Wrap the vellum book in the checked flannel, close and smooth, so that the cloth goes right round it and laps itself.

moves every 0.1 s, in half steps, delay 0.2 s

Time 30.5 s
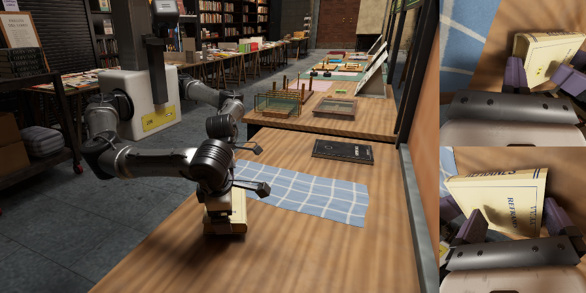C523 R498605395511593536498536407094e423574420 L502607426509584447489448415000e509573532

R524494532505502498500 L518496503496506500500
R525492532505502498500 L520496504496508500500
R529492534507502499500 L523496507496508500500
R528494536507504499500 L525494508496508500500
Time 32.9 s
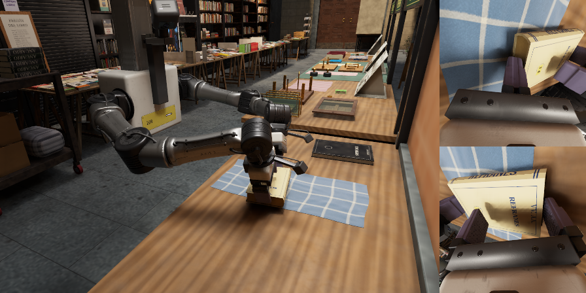C523 R530605424522592533470538413094e443577430 L542608453492584446462447424000e531580557

R526502526500508500500 L527504513498508499500
R525504523501506498500 L525504513498508499500
R525504523501506498500 L521504511498506499500
R521504522503506499500 L518502510500506500500
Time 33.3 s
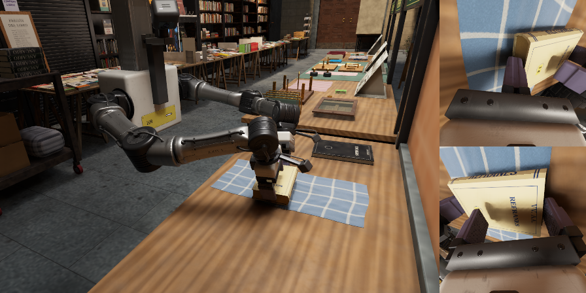C523 R534606428524592531465538414094e446577433 L548609457488584446458447426000e532581559

R521504522503504499500 L517502507499506502500
R521504522501504498500 L514504504497506501500
R519502521501504498500 L510504502
R518502520 L506502500498504499500
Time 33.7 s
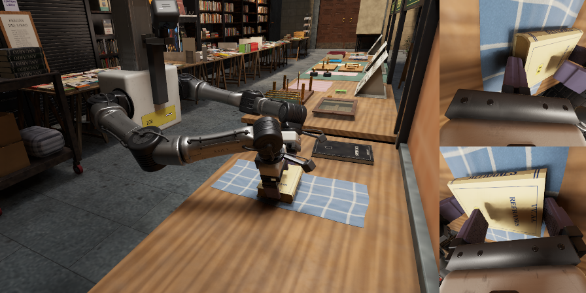C523 R538607432525592530462538416094e449578435 L553610460486584447456447428000e533581560

R518502520503502499500 L503502497
R516502518 L500502494497504501500
hold
R508498512
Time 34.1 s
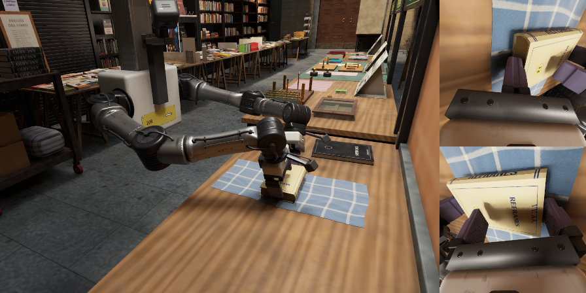C523 R541609434525592529460537416094e451578437 L556611462486584447454447428000e533582561

hold
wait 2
R508498512501500498500 L489498489
R506500511 L489502489495502502500
R505500513501502498500 L491504490494504504500
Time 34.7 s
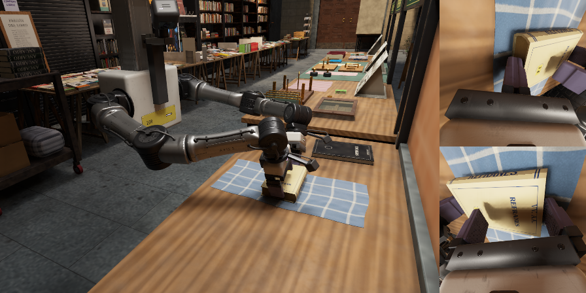C523 R541609434525593528460537416094e451578437 L556611462485584447454447429000e533582561

R505500513501502498500 L491504490494504504500
R506500511501500498500 L489502489495502502500
R508500512501500498500 L489502489495502502500
R508500512501500498500 L489502489495502502500
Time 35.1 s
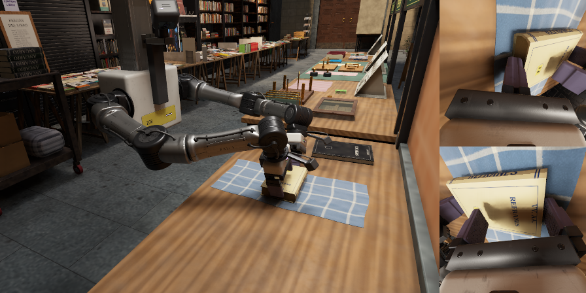C523 R541609435524594526459534416094e451578437 L556612462484582446454445430000e533583561

R508500512501500498500 L491502490495502502500
hold
hold
hold
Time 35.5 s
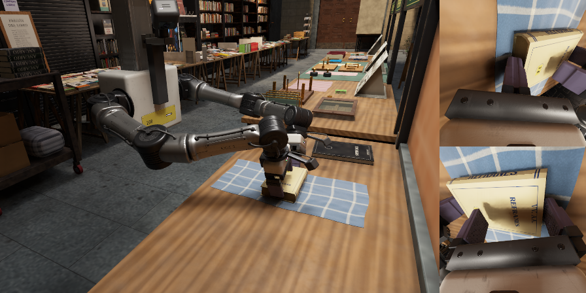C523 R541609435523594524458532415094e451577437 L556613462483581444454443431000e533584562

R505498509 L490496492
L492496494
R505500504 L493498495
R504498502 L494498498
R502498501 L496498498
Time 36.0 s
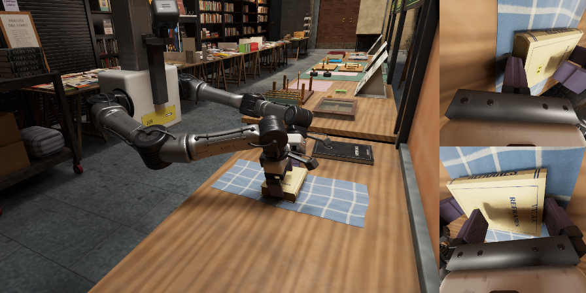C523 R541609435524594524458532415094e451578437 L556613462483581444454443432000e533584562

R501498498 L500496500
R500498496 L501496503
R499496493 L502494505
R497490492 L504490506
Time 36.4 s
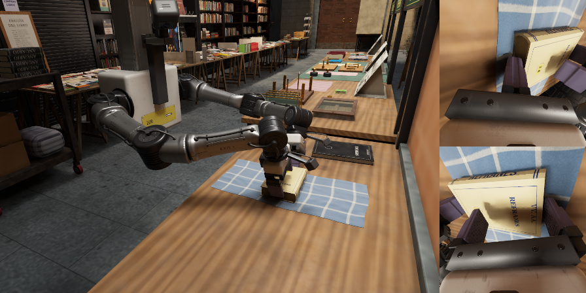C523 R541609434524594525459533415094e451578437 L556613462483581443454442432000e534585563

R497484492 L504484506
R497476492 L504474506
R496470494 L504468506
R498466495 L505466504
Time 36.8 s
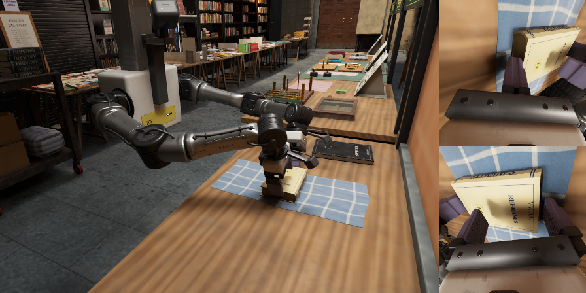C523 R540606433525594525459534415094e450576436 L557609464483581443454442432000e534583564

R497466497 L502468505
R499468497 L500470504
R499472497 L501474503
R498484499 L500484500
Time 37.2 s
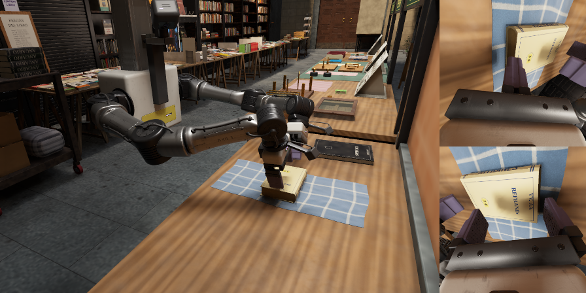C523 R540598432525594525459534415094e451572436 L558602465483580443454442432000e535580565

hold
hold
R500500500
R500500500 L499500502500502500514
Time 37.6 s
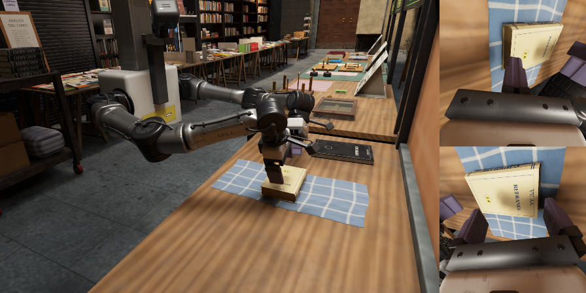C523 R539596431525594525459534415094e451571436 L557600465482580443454442432000e535579564

R494500504500494500500 L494498504501506498506
R487500505497488501494 L487496505502510496508
R480500507496484500500 L480496507505514493500
R478502506496482500490 L479494509505518493509
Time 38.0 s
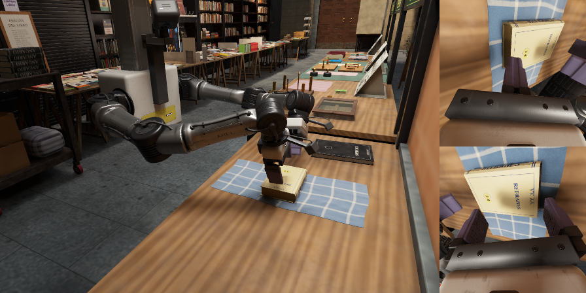C523 R538596432523594526462533413094e450572435 L556600465481581444451443434001e536579565

R475502507496480500500 L477492508505520493500
R476500510494480500495 L476494510505520493509
R474500511494478500500 L474494511504520491500
R472502510494476500495 L471496512504522491505e505488509
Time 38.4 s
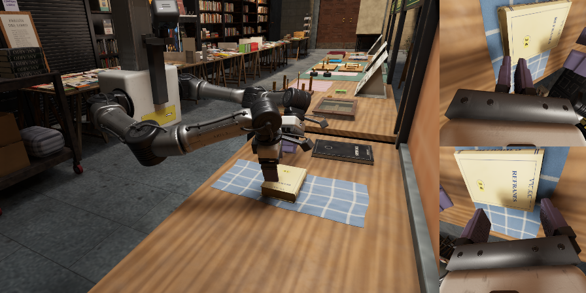C523 R533596434520595525475529408079e446573433 L551598467478584450439449440015e536578565

R470502509493474501500 L470496514506524490500
R470500509493474501495 L470496514506526490505
R472500510494474500500e482498486 L473498513506526490500
R472500510494472500494 L471496512506526490506
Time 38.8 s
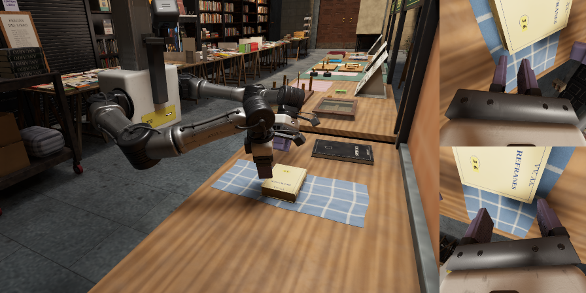C523 R527597436515596523493524403069e442574430 L545598470477587457425456450025e537576567

R470500509493472501500 L471498512506528490500
R469500511493470501494 L471500512506528490505
R469502511493470501500 L473500513509528489500
R469502511493470501495 L472500514509528489506
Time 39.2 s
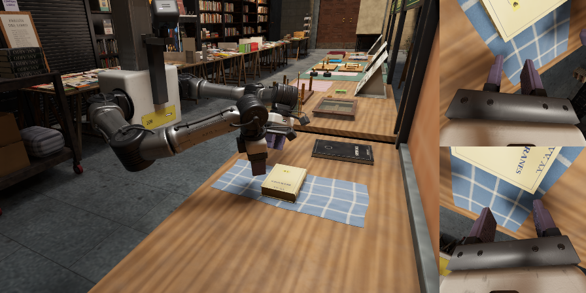C523 R521597438510597521514519403057e438574427 L539597473476591466413464465036e537574567

R470502509492470499500 L473500513506530490500
R471500507492470499495 L474500511506530490505
R472502510493470501500 L474500511507528488500
R475502509493470501500 L476502512507528488500
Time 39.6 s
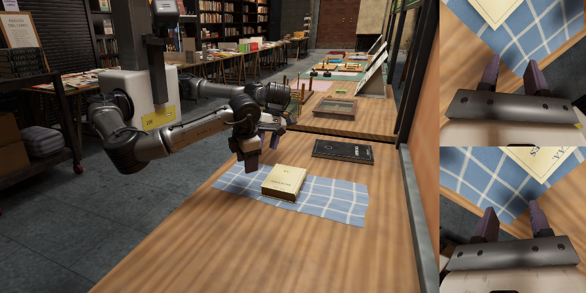C523 R515597440506598516536513407047e434574425 L533597476478595476405474483047e536573566

R475506509493472501500 L476504512506526490500
R475510507494474500500 L476506510506524492500
R477514508494476500500e482498490 L478510510506524492500
R478516506494476500500 L479514509506524492500e499494497
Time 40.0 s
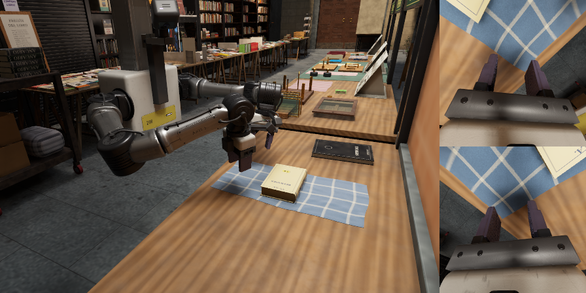C523 R510598442503599512554509416047e431575423 L528598479482597484402482501047e536572565

R478518506494476500500 L482518508506522492500
R478522506495478502500 L484518506506522492500
R481524505495478502500 L482522506506522492500
R483524504494478500500 L482522506504520491500
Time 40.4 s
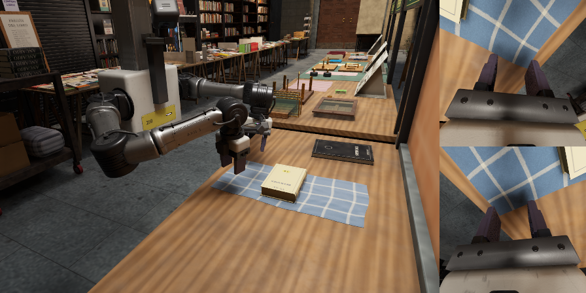C523 R505602444501600508568505427047e427575421 L525602481487599491402488518047e536572564

R485524505494480500500 L484526506504518491500
R486524507496482500500 L486526507505518493500
R489524506496482500500 L488524508505518493500
R490524504496482500500 L489522506505516493500
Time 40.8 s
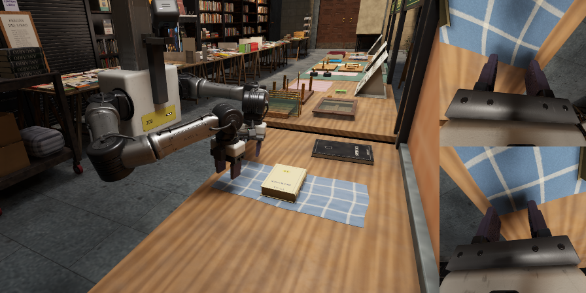C523 R502607445500600504578502438047e425578421 L521607482492600496405494532047e535573564

R488522504496484500500 L490520504503516493500
R488522504496486500500 L490518504502514494500
R490520502498486499500 L491518505504512495500
R493516501498488499500 L494516504504510495500
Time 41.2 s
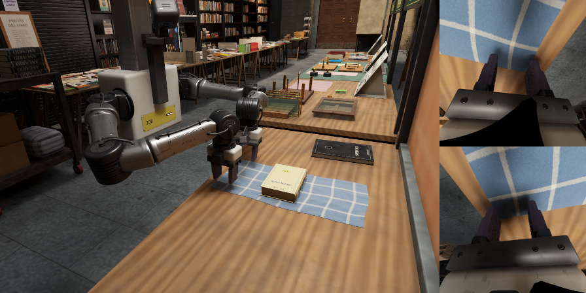C523 R499612446500600500586500448047e423580420 L519612483497600499410498543047e535575563

R496510500 L495510502501508498500
R500504500
L502500501500500500500
hold
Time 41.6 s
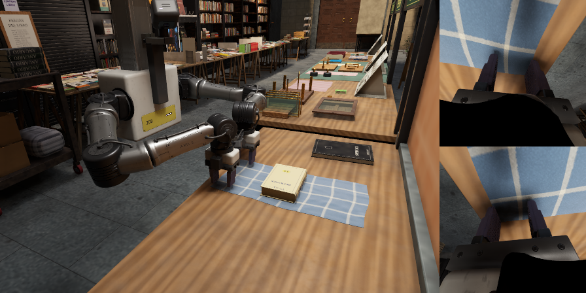C523 R498615446500600499588500453047e422581420 L518614484499600500412499548047e535575563

L500500500
hold
R500504500 L497504501
R497510501 L497510501
R497516501 L497514503
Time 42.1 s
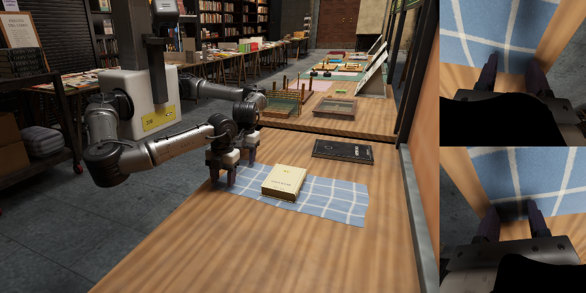C523 R499615446500600499588500453047e422581420 L518614484499600500412499547047e535576563

R497516501 L497516503
R497514501 L497514501
R497514501 L497512501
R497512501
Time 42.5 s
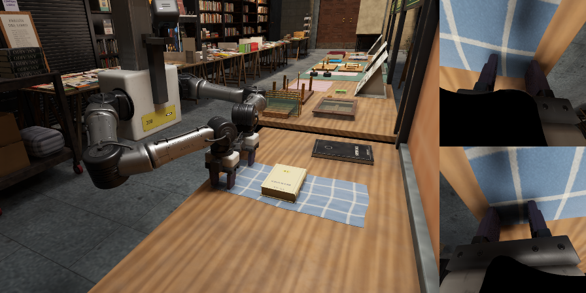C523 R498617446500600499588500453047e421582420 L517616484499600500412499547047e535577563

R497510501
R497508501 L497508501
R497506501 L497506501
hold
hold
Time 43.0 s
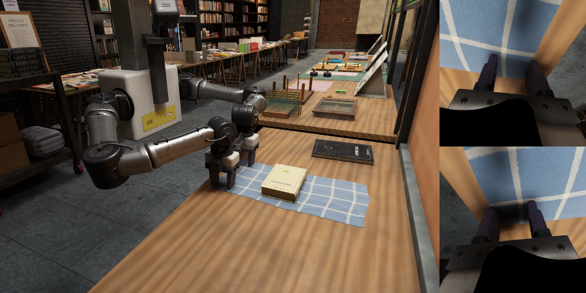C523 R498617446500600499588500453047e421582420 L517617484499600501412499547047e535577563

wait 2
L497504501
L497506501
R499506502500498500497 L497506501500500500496
R500506500 L500506500
R500506500500500500492 L500506500500500500492
R503506499 L503506499
L503506499500500500490
R503506499500500500497 L503506499
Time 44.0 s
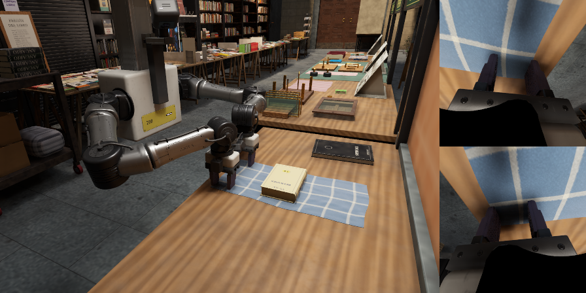C523 R499617446500600499588500453040e422582420 L517617484499600501412499547041e535577563

R503506499500500500494 L503506499500500500497
R503506499
R503506499500500500497 L503506499500500500497
L504504500
